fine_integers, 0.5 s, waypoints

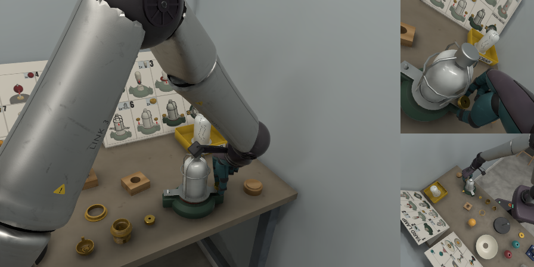R 570 -55 59, 0 0 -100, 78 63 0, 16, tips 15 24 125, 15 66 126, 7 44 70, -10 41 62, -21 40 57. Camera 6 -278 558, 77 39 -50, 48 -87 6
57047,-5529,5852,-13489,-28344,-25,1631,1480,2370,12519,1533,6615,12579,677,4388,6992,-976,4135,6203,-2093,3979,5654

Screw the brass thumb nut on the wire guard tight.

57069,-5516,5863,-13378,-28474,-53,361,12,3342,12469,2979,5635,12531,673,4382,6996,-980,4139,6127,-2152,3981,5575
